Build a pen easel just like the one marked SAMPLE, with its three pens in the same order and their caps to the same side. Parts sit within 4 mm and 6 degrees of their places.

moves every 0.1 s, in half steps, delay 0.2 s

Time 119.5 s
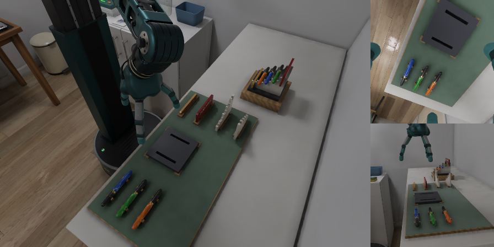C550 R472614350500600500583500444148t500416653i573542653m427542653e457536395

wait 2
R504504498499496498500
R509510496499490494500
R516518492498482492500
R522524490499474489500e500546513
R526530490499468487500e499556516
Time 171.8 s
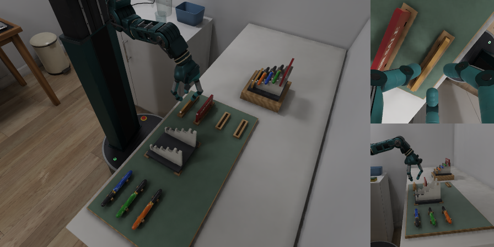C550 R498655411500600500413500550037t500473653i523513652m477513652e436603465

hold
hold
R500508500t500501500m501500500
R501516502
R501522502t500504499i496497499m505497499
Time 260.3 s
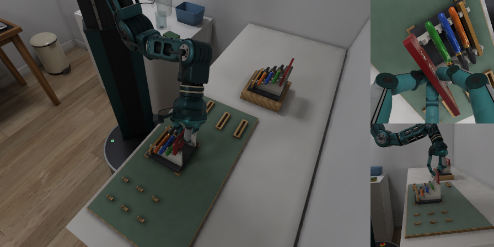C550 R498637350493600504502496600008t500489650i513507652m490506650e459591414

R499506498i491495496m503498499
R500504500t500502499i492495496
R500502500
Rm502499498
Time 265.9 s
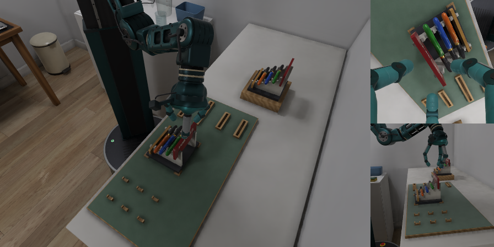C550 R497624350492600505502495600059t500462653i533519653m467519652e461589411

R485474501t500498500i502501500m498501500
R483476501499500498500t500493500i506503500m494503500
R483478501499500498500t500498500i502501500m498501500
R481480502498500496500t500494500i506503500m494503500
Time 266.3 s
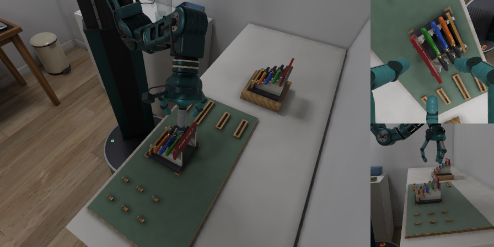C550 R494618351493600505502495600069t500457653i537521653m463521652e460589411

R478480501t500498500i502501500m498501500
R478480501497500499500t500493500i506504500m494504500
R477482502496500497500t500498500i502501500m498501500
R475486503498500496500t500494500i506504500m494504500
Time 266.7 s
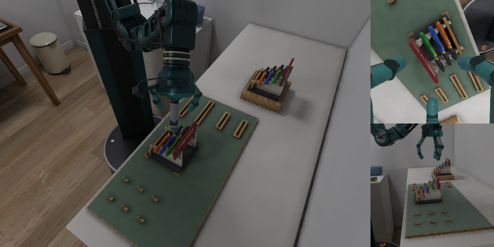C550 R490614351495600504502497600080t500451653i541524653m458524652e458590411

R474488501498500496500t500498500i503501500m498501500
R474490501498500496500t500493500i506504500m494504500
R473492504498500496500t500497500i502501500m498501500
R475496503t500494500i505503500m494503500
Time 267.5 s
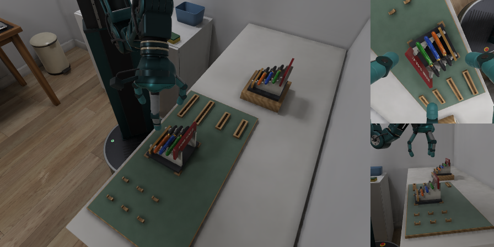C550 R480610352499600500502500600102t500440653i551530653m449530653e452593412

hold
hold
hold
hold
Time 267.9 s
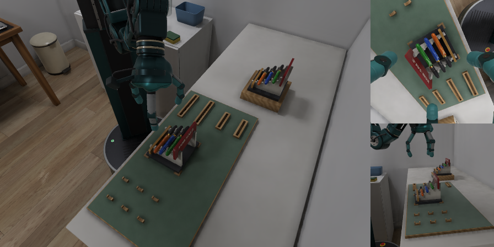C550 R478610352500600499502501600106t500438653i553530653m447530653e451594413

hold
hold
hold
hold
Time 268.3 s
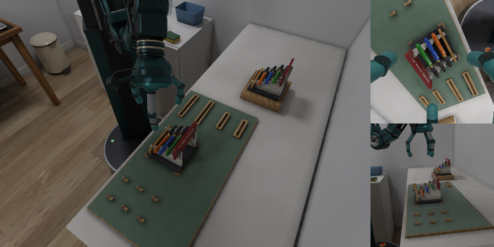C550 R479610352500600499502501600106t500438653i553530653m447530653e451594413

hold
hold
hold
hold
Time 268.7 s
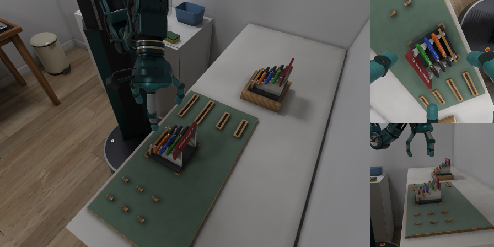C550 R479610352500600499502501600106t500438653i553530653m447530653e451594413

done
